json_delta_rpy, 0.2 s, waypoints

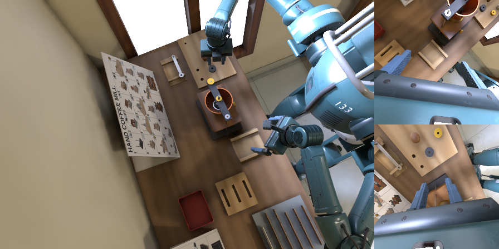R 342 -328 188, 0 -1 -100, -93 36 0, 40. L 317 17 238, 28 -41 -87, -82 -58 0, 110. Base. Camera 576 215 1241, -3 -31 -95, -93 37 -9

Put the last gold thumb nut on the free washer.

{"right": {"position": {"x": -17.4, "y": -23.1, "z": -17.0}, "rotation": {"roll": 0.4, "pitch": 0.3, "yaw": 8.0}}, "base": {"forward": 0.0, "left": -0.2, "turn_left": 0.0}}
